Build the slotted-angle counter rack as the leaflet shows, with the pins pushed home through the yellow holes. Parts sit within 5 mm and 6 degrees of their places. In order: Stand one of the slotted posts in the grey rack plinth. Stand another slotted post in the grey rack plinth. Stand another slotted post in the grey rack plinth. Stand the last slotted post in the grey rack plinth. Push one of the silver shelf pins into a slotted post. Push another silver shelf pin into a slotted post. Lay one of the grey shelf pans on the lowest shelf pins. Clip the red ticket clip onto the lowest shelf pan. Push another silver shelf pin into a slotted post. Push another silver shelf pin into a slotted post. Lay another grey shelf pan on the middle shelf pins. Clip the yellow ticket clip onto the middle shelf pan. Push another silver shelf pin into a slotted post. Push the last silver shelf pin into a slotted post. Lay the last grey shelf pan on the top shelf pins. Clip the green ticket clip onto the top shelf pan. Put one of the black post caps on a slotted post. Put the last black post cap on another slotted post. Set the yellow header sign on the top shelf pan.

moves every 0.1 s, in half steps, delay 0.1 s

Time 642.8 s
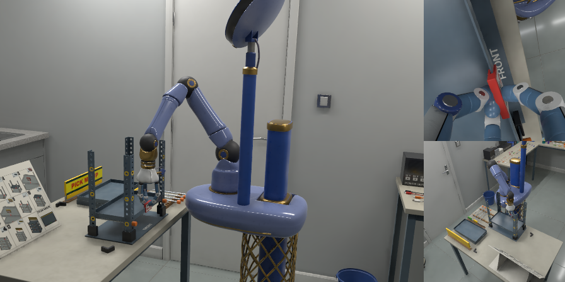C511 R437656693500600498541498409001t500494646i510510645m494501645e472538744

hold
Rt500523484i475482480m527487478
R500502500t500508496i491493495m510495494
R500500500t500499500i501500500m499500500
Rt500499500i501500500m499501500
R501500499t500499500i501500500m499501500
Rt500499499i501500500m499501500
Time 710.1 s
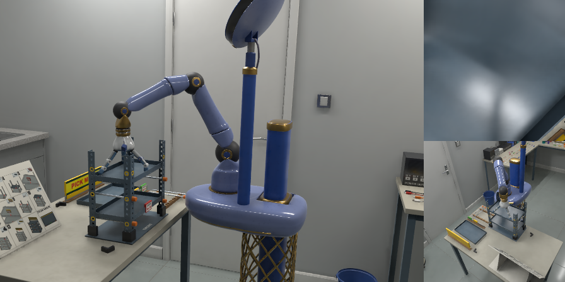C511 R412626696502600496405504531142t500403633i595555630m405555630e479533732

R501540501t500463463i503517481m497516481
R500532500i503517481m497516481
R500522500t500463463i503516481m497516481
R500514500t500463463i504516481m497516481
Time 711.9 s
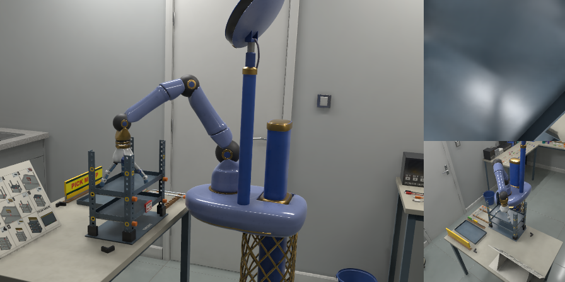C511 R412637696502600496405503531142t500402636i587551635m413551635e474535732

R500490500t500503502i497497503m503498502
R500486500t500505503i494496504m507495505
R501480501t500517507i479487509m522487510
R501478501t500502501i496498502m503498502
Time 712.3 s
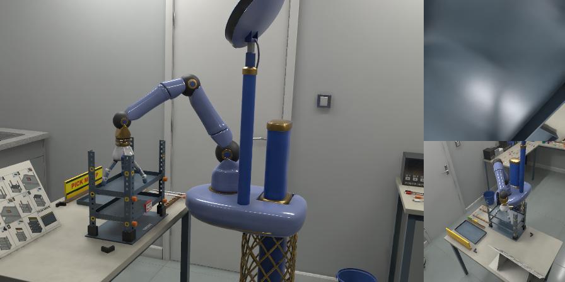C511 R412634696502600496405503531142t500407640i580547639m419547639e475535732

R500486500t500496498i504502498m496502498
hold
hold
hold
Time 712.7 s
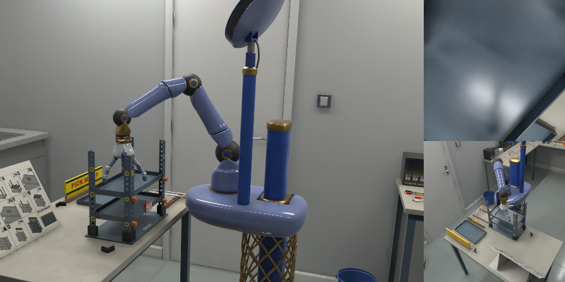C511 R412632696502600496405503531142t500407640i580546640m420546640e476534732

R501478501t500507505i500500501m501499501
R500454503t500514507i495497505m506496505
R500430503501500501500i491495507m509495507
R501412501501502501500t500510503i489493506m510495506
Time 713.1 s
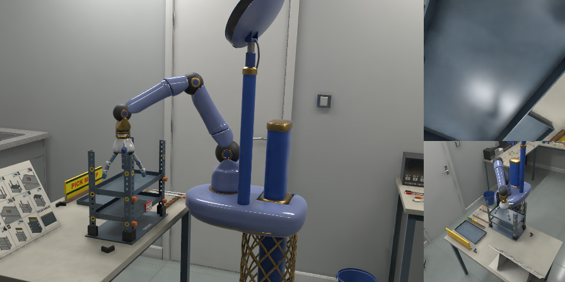C511 R412623697501600496405503531142t500418646i577545643m423544643e480532732

R503404503501502501500t500504501i487493504m511494504
R503402506500500503500i489494501m511494501
R505406510501500501500t500501500i491495500m510494500
R505408518501500501500t500504500i490494500m509494500
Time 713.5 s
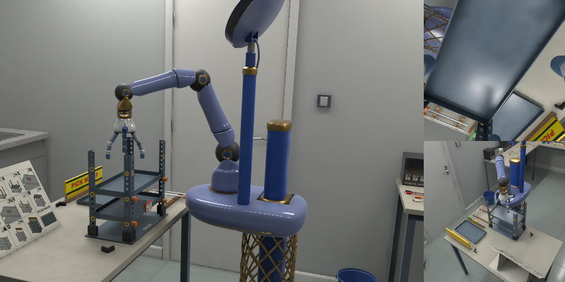C511 R413604697499600496405501531135t500422647i564537647m436537647e485529731

R504418542t500507500i490494500m510494500
R505434568t500510500i489494500m510494500
R501454583t500510500i490494500m510494500
R500470591t500509500i489494500m510494500
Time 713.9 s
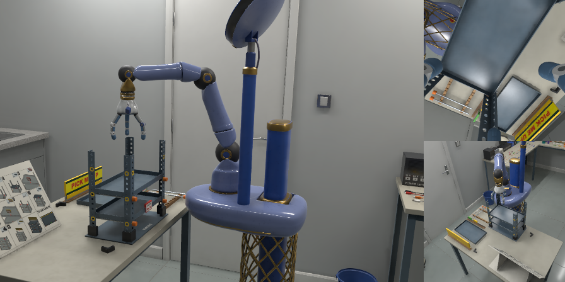C511 R413586711499600497405500531107t500433647i551529646m449529647e492527733

R497484593t500508500i489494500m510494500
R493492598t500508500i490494500m510494500
R491498598t500509500i490494500m510494500
R488502598t500510500i490494500m511494500
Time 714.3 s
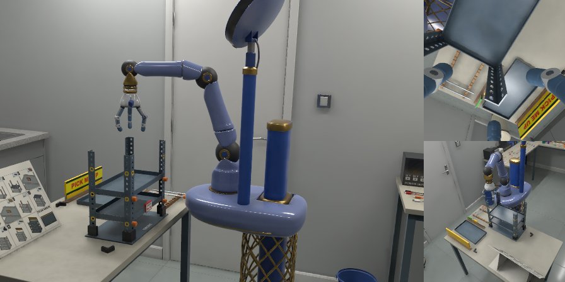C511 R412584729499600496405500531085t500442647i540523647m459523647e493527736

R486504600t500510500i490494500m511494500e486508533
R488504598t500509500i490494500m511494500e484510534
R491506598t500511500i494497500m509495500e484512532
R492510594t500512500i496497500m505497500e484514532
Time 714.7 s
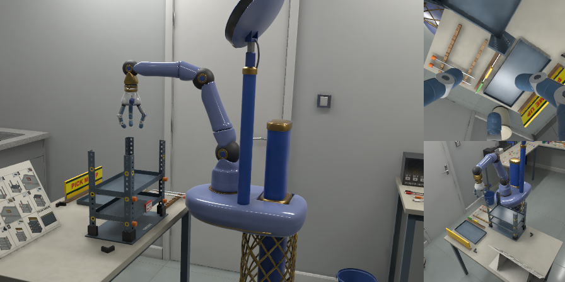C511 R409585754499600496405500531056t500455647i528516647m472516647e488529745

R494530588t500512500i497498500m503498500
R498552578t500513500
R501566566t500507498i489494497m511494497
R502576557t500502500i499500500m501500500
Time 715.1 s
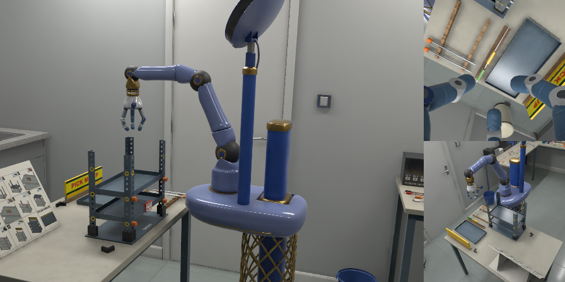C511 R408595771499600497405501531040t500470647i524514646m477513646e485532752

R502582548t500504499i497498499m503498499
R501586540t500502501i504502501m495503501
R499590527
R500596514
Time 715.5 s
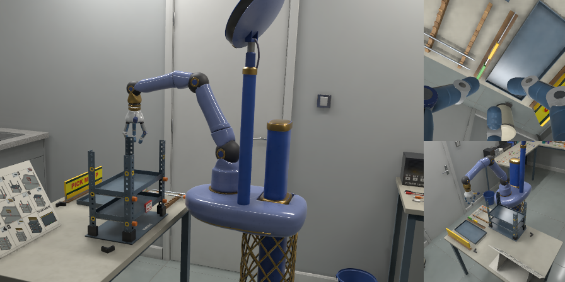C511 R408615780500600497405501531038t500472647i523513646m477513646e483535756

R502596504
R503594500
R500596500
R500598500501500501500
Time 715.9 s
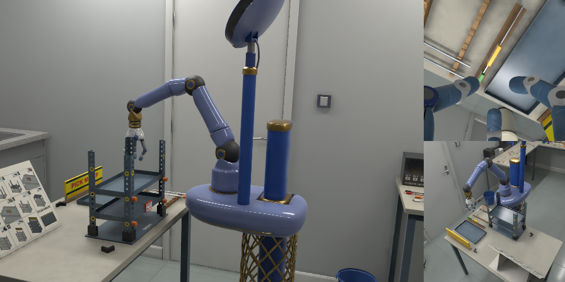C511 R408636781499600497405501532040t500472647i524514646m475514646e478539760

R500598500
R499594499
R499576499
R501552499
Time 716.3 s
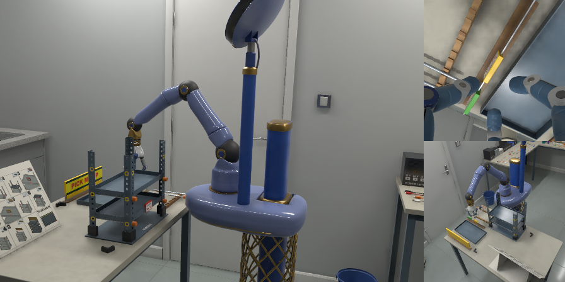C511 R408657781500600497405500532040t500472647i524514646m475514646e471545763

R501526499e495510511
hold
hold
hold
